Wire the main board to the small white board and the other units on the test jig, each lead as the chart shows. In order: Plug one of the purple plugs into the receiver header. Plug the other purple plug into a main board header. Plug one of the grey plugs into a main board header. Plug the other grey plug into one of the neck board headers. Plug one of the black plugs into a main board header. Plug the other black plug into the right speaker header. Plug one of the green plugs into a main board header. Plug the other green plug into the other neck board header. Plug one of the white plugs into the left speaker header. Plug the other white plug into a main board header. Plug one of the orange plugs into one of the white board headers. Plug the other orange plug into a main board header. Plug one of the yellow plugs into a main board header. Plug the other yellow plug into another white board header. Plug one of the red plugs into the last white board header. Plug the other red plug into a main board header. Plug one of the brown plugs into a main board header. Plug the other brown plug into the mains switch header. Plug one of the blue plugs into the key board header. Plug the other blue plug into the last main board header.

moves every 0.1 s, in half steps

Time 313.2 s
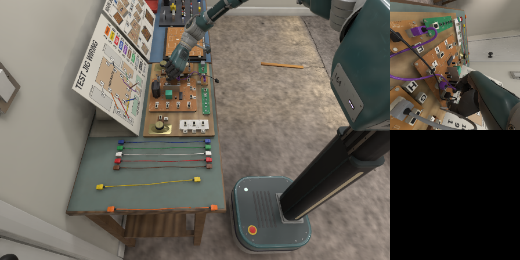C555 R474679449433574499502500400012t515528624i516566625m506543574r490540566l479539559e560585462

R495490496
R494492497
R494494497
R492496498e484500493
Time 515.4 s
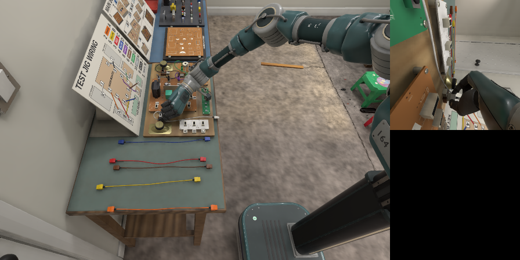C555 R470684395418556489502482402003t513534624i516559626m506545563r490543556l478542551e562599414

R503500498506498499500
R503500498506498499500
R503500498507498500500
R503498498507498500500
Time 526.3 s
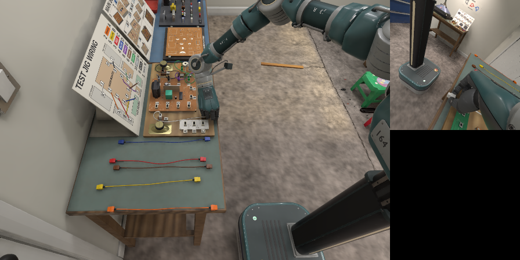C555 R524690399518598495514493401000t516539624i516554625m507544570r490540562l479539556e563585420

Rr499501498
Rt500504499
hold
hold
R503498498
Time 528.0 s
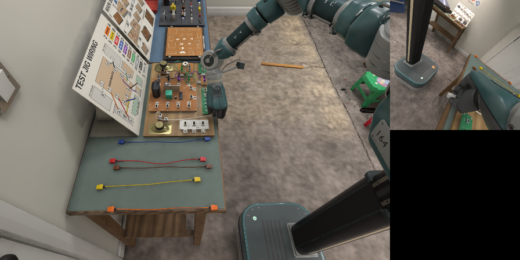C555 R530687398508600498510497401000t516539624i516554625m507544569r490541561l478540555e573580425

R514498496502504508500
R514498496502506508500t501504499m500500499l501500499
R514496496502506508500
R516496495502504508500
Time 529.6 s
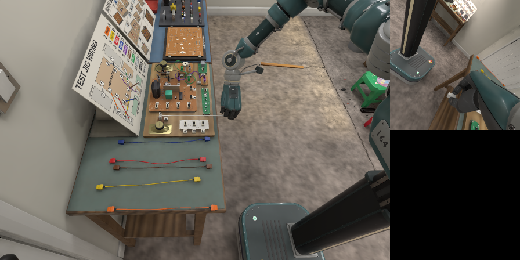C555 R540687398492600500505500400000t516539624i516554625m507544568r490541560l479540554e589576430

R512500497499500503500
hold
hold
hold
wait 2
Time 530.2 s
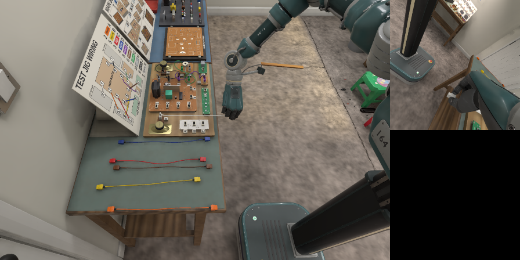C555 R541687398492600499505500400000t516539624i516554625m507544568r490541560l479540554e590576430

R502502499499500503500
R502506499500500507500
R502510499502500511500
R501510497501500513500
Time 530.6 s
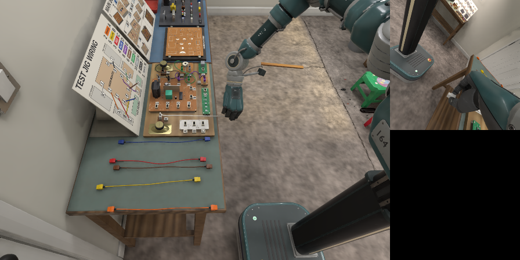C555 R540689398487599499505500400000t516539624i516554625m507544568r490541560l479540554e590576430

R502510499500500512500
R502508499500500512500
R501510497498500513500
R502510496498500513500
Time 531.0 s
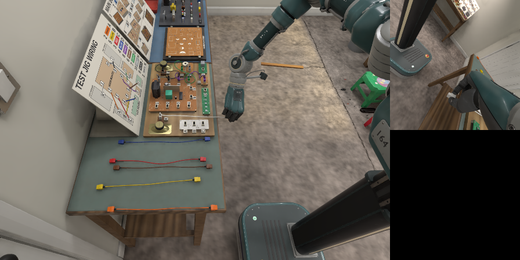C555 R540691398478598499505500400000t516539624i516554625m507544568r490541560l479540554e591577430

R502510499500500512500
R502510499500500512500
R500510500500500512500
R499508498501500513500
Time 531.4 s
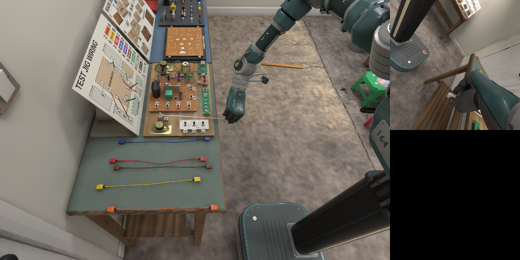C555 R539694398470595498505500400000t516539624i516554625m507544568r490541560l479540554e591578430

R499508498499500514500
R499508498498500513500
R496508498501500513500
R495508496501500513500
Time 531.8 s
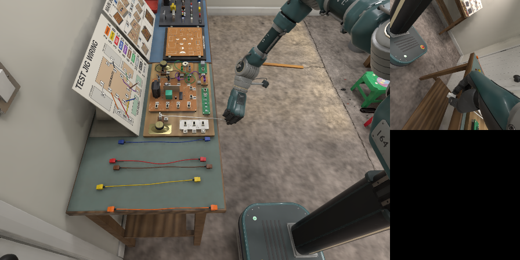C555 R538696398460592498505500400000t517539624i516554625m507544568r490541560l479540554e591579430

R498508497498500513500
R497508499498500513500
R497508499501500513500
R496508498501500513500
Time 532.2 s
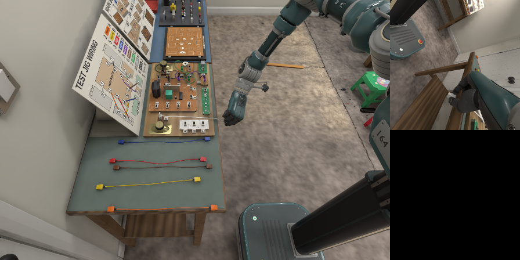C555 R537698398452587498505500400000t517539624i516554625m507544568r490541560l479540554e590581430

R496508498499500514500
R495508499499500514500
R496508500501500513500
R497506499501500509500
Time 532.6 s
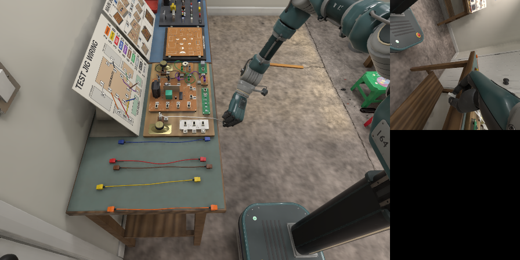C555 R535700398443582497505500400000t517539624i516554625m507544568r490541560l479540554e590583429

R501504497500500504500
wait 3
Rt500502499i500498499
Rt500501500i500499500
Rt500499500i500501500
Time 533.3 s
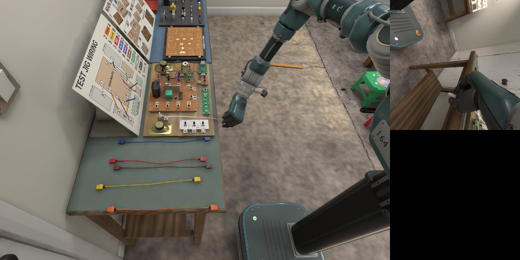C555 R535700398441581497505501400000t516538624i516554625m507544568r490541560l479540554e589584429

Rt500498500i500502500
Rt500498500i500502500
Rt500497500i499503500
Rt500492500i499508500m500500502r500500502l500500502
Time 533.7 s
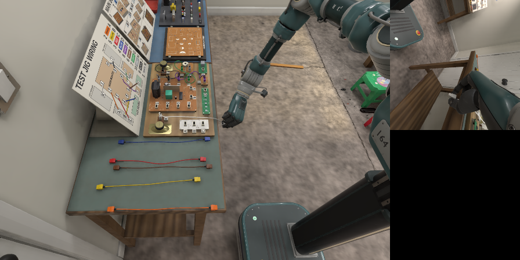C555 R535700398441581497505501400000t516536624i516556625m507544568r490541560l479540554e589584429

Rt499489500i499512500m500499503r500499503l500499502
Ri499511500m500500505r500499504l500498503
Rm500499503l501499503
Rt500498500m499500502r500500502
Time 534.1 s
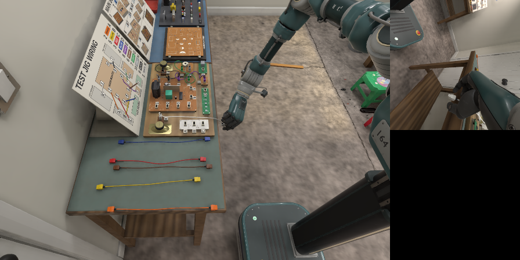C555 R535700398441581497505501400015t515526624i515569625m507543572r490540564l479539558e589584429

Rm499500502r500500502
Rl500500501
hold
hold
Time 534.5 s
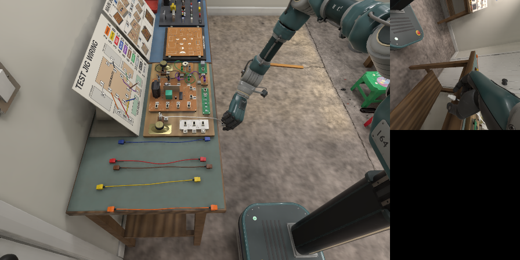C555 R535700398441581497505501400017t515525624i515570625m506543574r490540566l479539559e589584429

hold
hold
hold
hold
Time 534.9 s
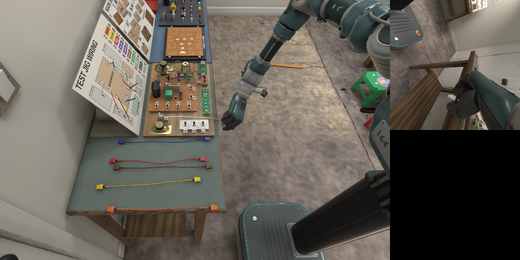C555 R535700398441581497505501400017t515525624i515570625m506543574r490540566l479539560e589584429

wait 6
Rt500501500
R500500500t500505500i500495500
R498500501
Rt500505500i500495500
Rt500501500i500498500
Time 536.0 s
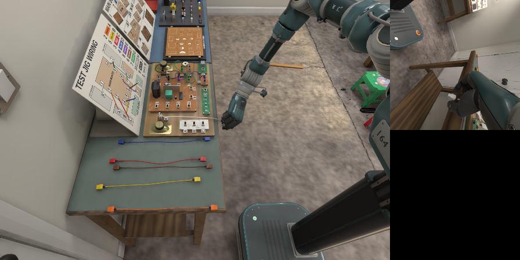C555 R534701398441581497505501400010t515530624i515565625m506543574r490540566l479539560e589584429

Rt500505499i501494499m500500499r500500499l500501499
Rt499500500i500499500m500501500r501500500l501500500
Rt500504499i500495499m500500499r500500499l500500499
Rt500502500i500497500m500500501r500500501l500500501
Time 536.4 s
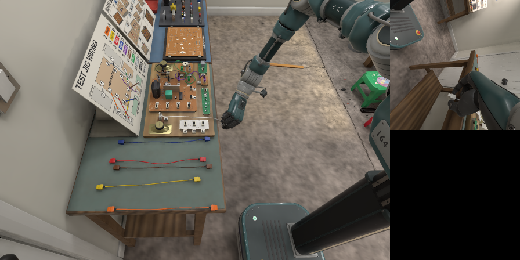C555 R534701398441581497505501400006t515532624i516562625m506544574r490540566l479539559e589584429

Rt500503500
Ri500497501
Rt499503501i500497501
Rt500503500i501495500
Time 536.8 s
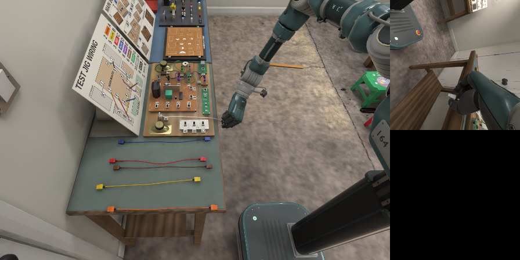C555 R534701398441581497505501400001t515535624i516558626m506543574r490540567l478539560e589584429

Rt500505500i501493499
Rt501504498i501494498m500500499r500500499l500500499
Rt501508497i501491497m500500497r500500497l501500498
Rt501512495i502488495l501500497
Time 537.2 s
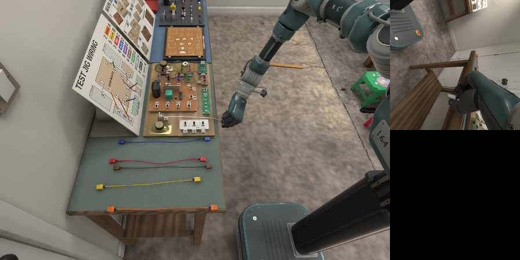C555 R534701398441581497505501400000t515535624i516556626m506543573r490540565l479539559e589584429

Rt501512496m500500497r500500497
R502498499498500501500m500500497r500500497l501500497
R502498499497496502500m500500497r500500497
R502500499496490505500m500500497r500500497l500500498
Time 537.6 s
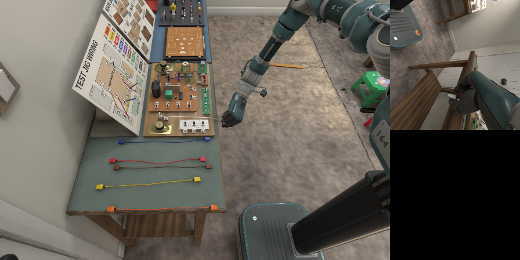C555 R535701398441581496506499400000t515536624i516555625m506544569r490540562l479539555e589585429

R503500501493482508500m500500497r500500497l500500498
R504500502490478510500
R501500502490476510500m500500497r500501497l500501498
R501500502490476510500
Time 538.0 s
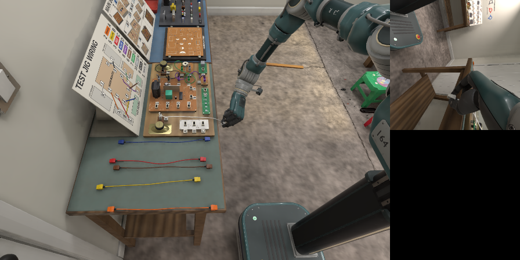C555 R535701398437575481522494403000t515536624i516555625m506544566r490540558l479540553e586588428

R501498502490476510500m500500497l500501498e472524488
R501498502490476510500
R499498503490476510500m500501498r500501499l500501499
R504500502490478510500
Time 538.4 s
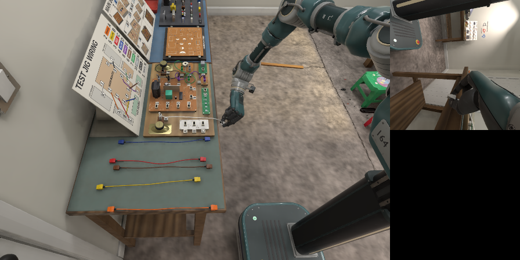C555 R534700399437568464540489409000t515536624i516555625m506544563r490541557l478541551e581593425

R501500502490478510500
R500500500490476510500i502489496r499502499
R498500501490476510500
R499500503490476510500
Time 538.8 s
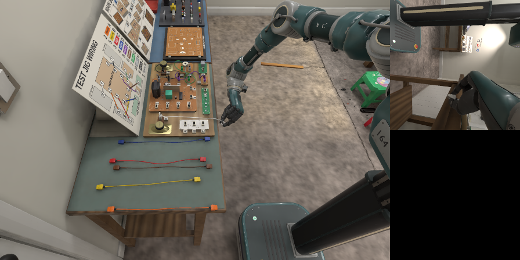C555 R534700399439560447556485419000t515536624i516555625m506545563r490543556l478541551e576600421

R499502503490476510500
R500502500490476510500
R500500500490478510500
R500500500490478510500
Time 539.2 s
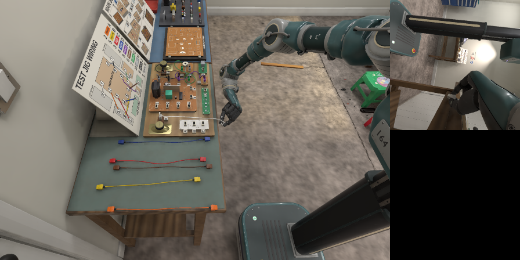C555 R534700399446550432571484431000t515536624i516555625m506545563r490543556l478541551e571610414

R502500499492482509500
R502498496494488506500t502512496
R502496496498494504500
hold
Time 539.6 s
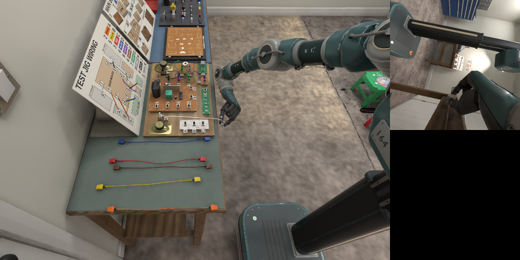C555 R534700399451544425578485440000t515536624i516555625m506545563r490543556l478541551e568620406

hold
R504496495500500500500
hold
Rt501506498i501494498
Rt499500500i500499500
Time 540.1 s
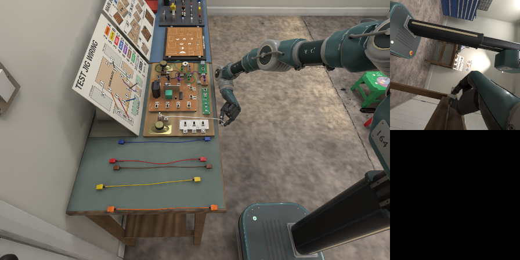C555 R534700399451544425579485440000t516536624i516556626m506545563r490543556l478541551e568620405

Rt500499500i500501500
Rt500499500i500502500
Rt500498500i500502500
Rt500498500i499503500
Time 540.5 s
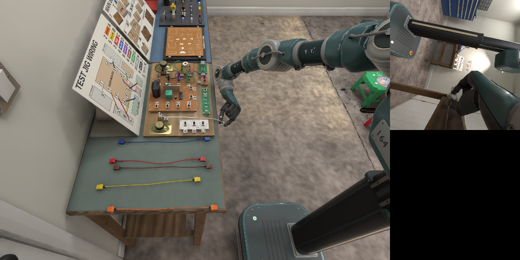C555 R534700399451544425579485440003t515533624i516558626m506545563r490543556l478541551e568620405

Rt500492500i499509500m500499504r500499504l500500502
Rt500491500i499511500l500499503
Rt500493500m500499508r500498507l501498506
Rt500497500m500500505
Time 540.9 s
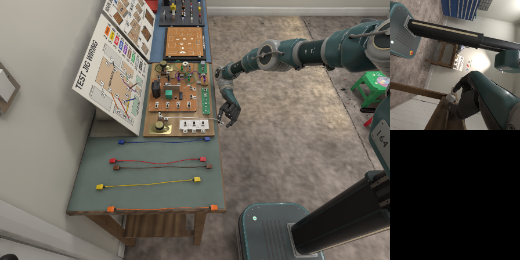C555 R534700399451544425579485440016t515525624i515569626m506543569r490541562l478540556e568620405

Rm500501504r500501503l500500503
Rm500500502r500500502l500500502
Rm500500503r500500502l500500502
hold
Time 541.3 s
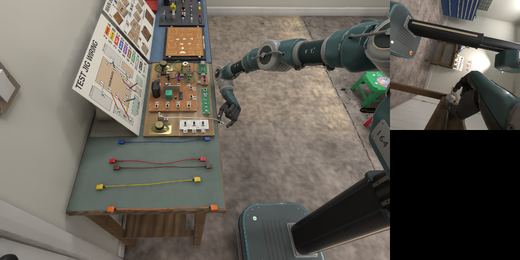C555 R534700399451544425579485440017t515525624i515570626m506544573r490541565l478539559e568620405

Rm500500502r500499501
Rr500499501
hold
hold
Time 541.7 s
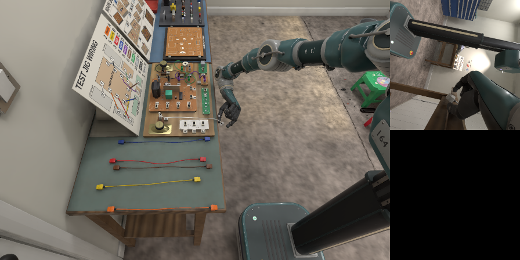C555 R534700399451544425579485440017t515525624i515570626m506543574r490540566l478540559e568620405

hold
R503494494
hold
hold
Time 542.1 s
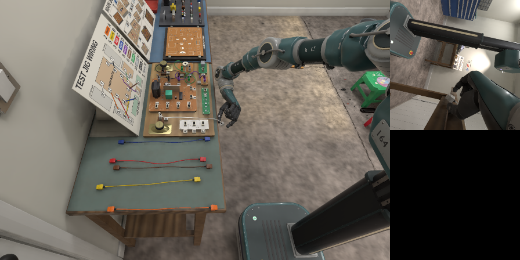C555 R534700399451544425579485440017t515525624i515570626m506543574r490540566l478540559e568619407

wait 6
R506494499t500501500i500499499
R509492504t500502500i500498499
R514488508t500504499i500494499
R518486511t500507499i500491499m500500497r500500497l501500498
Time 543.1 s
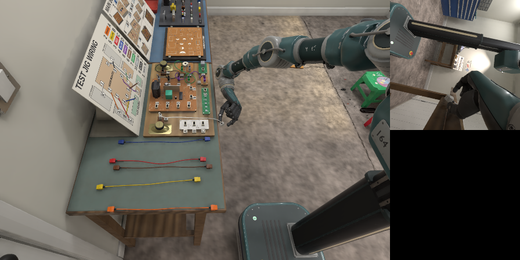C555 R536699400451544425579485440014t515526624i515567625m506544574r490540566l478540559e569618408

R517488509502504499500t499500500i500501500m499500500r500501500l500499500
R515490505505510497500t500498501i500503501m500500501r500500501
R512490500507516496500
R511490496509522495500t500499500
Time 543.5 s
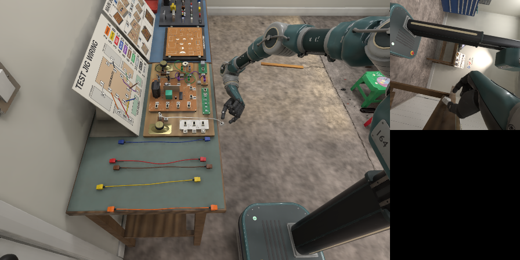C555 R538698403447547430574485434013t515527624i516567626m506543574r490540566l478539559e573610415

R508492493510526494500
R507492492511526491500
R507492489511526491500
R506492490510528494500
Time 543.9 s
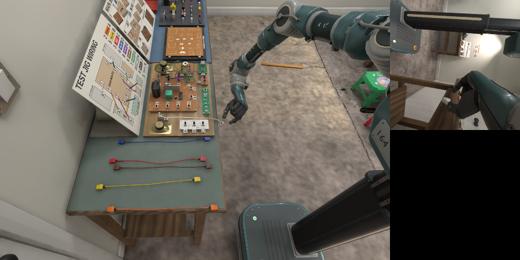C555 R539697402437556446558488420013t515527624i515567626m506543574r490540566l478539559e580598423

R507492492510528494500
R507494492509526492500
R504494491509526492500
R504494491512526493500
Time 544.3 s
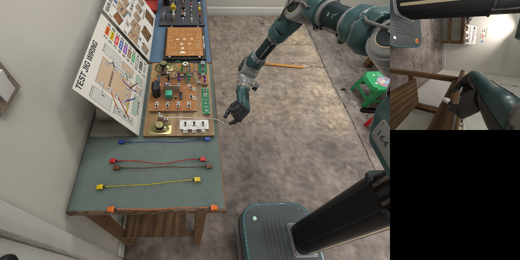C555 R539696401431563464540491409013t515527624i516567626m506543574r490540566l478539559e587590427

R506492490512526493500
R506492490510526494500i500498499
R504494491510528494500i499499500
R502494492510528494500
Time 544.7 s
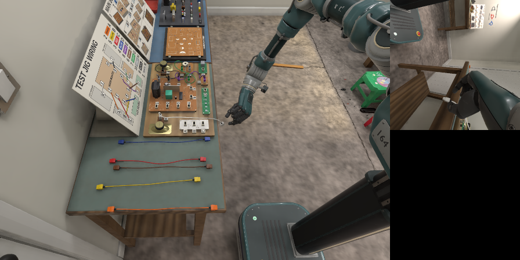C555 R540695400429568482523497403013t515527624i516566625m506543574r490540566l478539559e592583429

R501496490509526492500
R501496490509526492500
R498496489512526493500
R497498488512526493500
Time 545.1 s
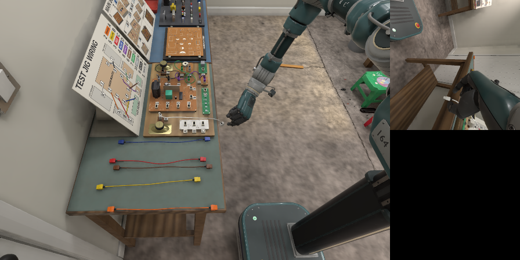C555 R540695399432573504500506400013t515527624i515566626m506543574r490540566l478539559e596579430

R496498486510528494500
R497498488510528494500
R497498488510526494500
R497500488510526494500
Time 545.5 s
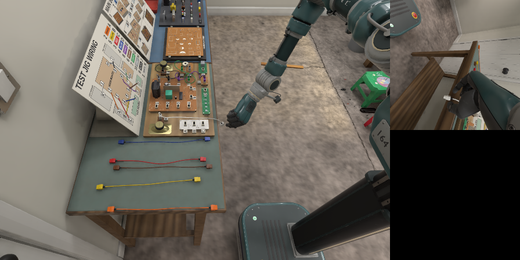C555 R539695397439576523480514403013t515527624i515566626m506543574r490540566l478539559e597578430

R495500487510526494500
R495500487511526491500
R495500487512526493500
R494500490512528493500
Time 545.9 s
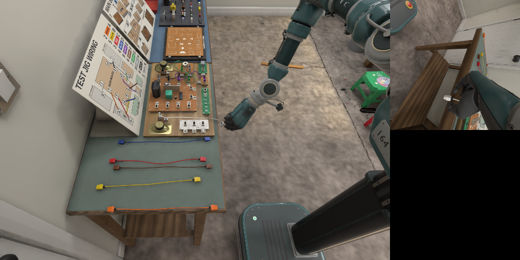C555 R538695395449576540463523410013t515527624i515566626m506543574r490540566l478539559e595580430

R495500491512528493500
R494500490511526491500e476516495
R496500489511526491500t500501501
R493500488510528494500
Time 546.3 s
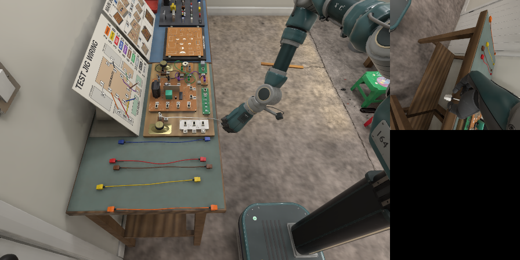C555 R537695394463575555447532421013t515527624i515566626m506543574r490540566l478539559e591584429

R500506484508522493500t500501500e462516490
R500504484504514495500e447500489
R496496498505510497500e440484488
R499494505504506500500e459482493
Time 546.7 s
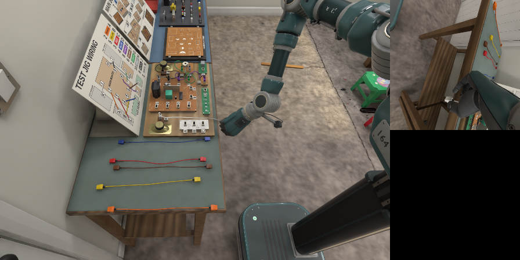C555 R537696393474573563439538430012t515528624i515566626m506543574r490540566l478539559e580584427

R500496504
hold
hold
hold
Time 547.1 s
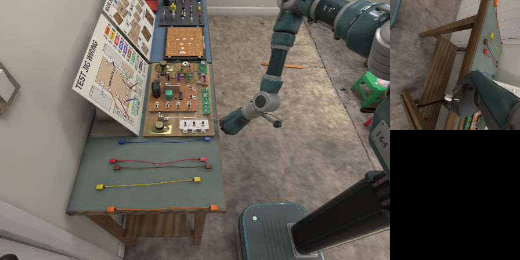C555 R537695393474573564438538431012t515528624i515566626m506543574r490540566l478539559e578583427

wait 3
R500500500
R501502502
hold
hold
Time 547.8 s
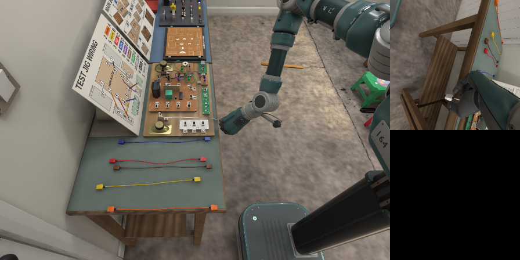C555 R536696394474573564438538431012t515528624i515566626m506543574r490540566l478539559e578583426

R501498497
R499500498503500501500
R496504500505502501500
R494508501505502501500e473504490
R494508501505502501500e462498487
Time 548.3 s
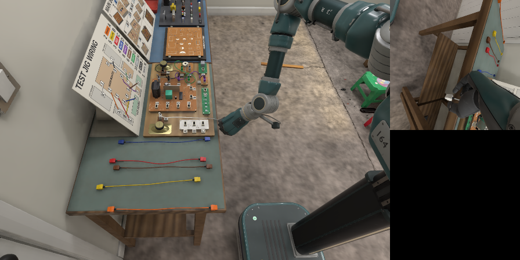C555 R536697394474571566437540433012t515528624i515566626m506543574r490540566l478539559e575584425

R494506501505504501500e461498485
R496504500504504502500e464498486
R502498499500500500500e504500502
R501498497500500500500e505500501
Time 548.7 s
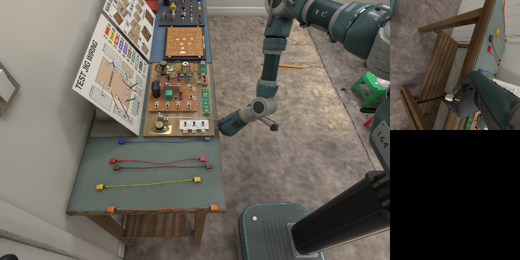C555 R535698395474569567436540434011t515528624i515566626m507543574r490540566l478539559e570584423

R501498497
hold
hold
hold
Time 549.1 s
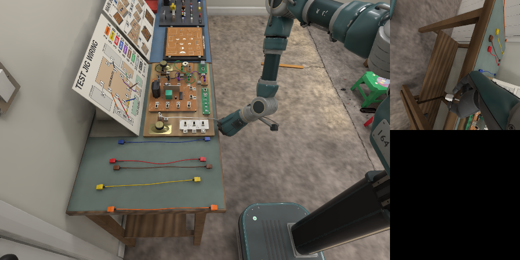C555 R535698394475569568436540435011t515528624i515566626m507543574r490540566l478539559e569584423

R503494498500494500500m499501501
R506492499496488498500
R512492500492482493500
R514492501489476493500e555478524
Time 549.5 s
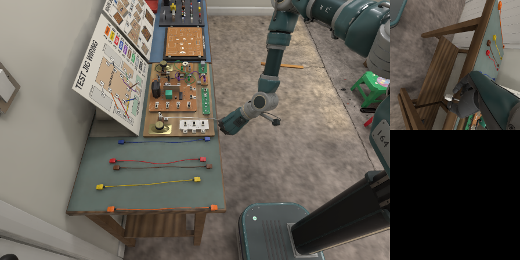C555 R536696394470573562445539426012t515528624i515566626m506544574r490540566l478539559e573581425

R509490504489472493500e564482523
R506492506488472491500i500499500
R502492503486472492500e552486514
R501492502486472492500
